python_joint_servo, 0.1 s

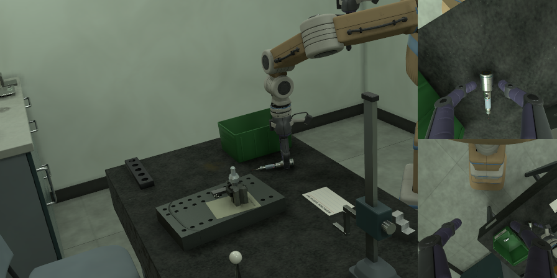R joints 126 -11 -89 90 -83 35 103, 284 14 309, 0 0 -100, 0 100 0, 91, tips 0 -56 146, 0 51 147. L joints 88 30 -115 76 -64 4 69, 439 300 26, -1 0 -100, -37 93 0, 40, tips 0 28 146, 0 -28 146. Torso joints 580. Camera 30 1615 698, 41 -83 -39, -91 -39 -13
right.servo_j([2.197, -0.195, -1.554, 1.567, -1.455, 0.605, 1.802])
right.gripper.move(0.091)
right.move_thumb(0.000, -0.056, 0.146)
right.move_index(0.000, 0.051, 0.147)
left.servo_j([1.532, 0.519, -2.010, 1.320, -1.113, 0.073, 1.206])
left.gripper.move(0.040)
left.move_thumb(0.000, 0.028, 0.146)
left.move_index(0.000, -0.028, 0.146)
torso.move(0.580)

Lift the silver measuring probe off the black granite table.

right.gripper.move(0.075)
right.move_thumb(0.000, -0.049, 0.146)
right.move_index(0.000, 0.039, 0.147)
left.servo_j([1.519, 0.520, -2.012, 1.316, -1.101, 0.063, 1.202])
left.move_thumb(0.000, 0.029, 0.146)
